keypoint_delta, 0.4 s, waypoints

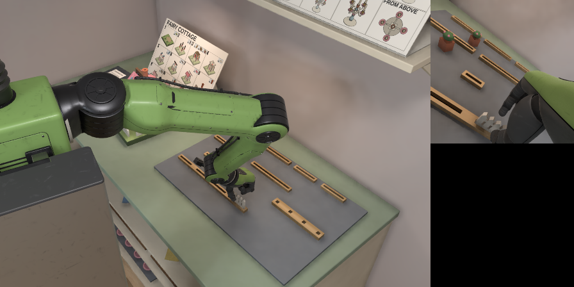R 81 978 919, 1 100 2, 75 -2 66, 14, tips 15 27 124, 15 67 126, 7 44 74, -10 40 66. Base. Camera 1859, 1 64 77, 100 -1 0

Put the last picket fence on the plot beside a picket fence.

R501509500495501498502501504t500500500i500500500m500500500r500501500 B500500500
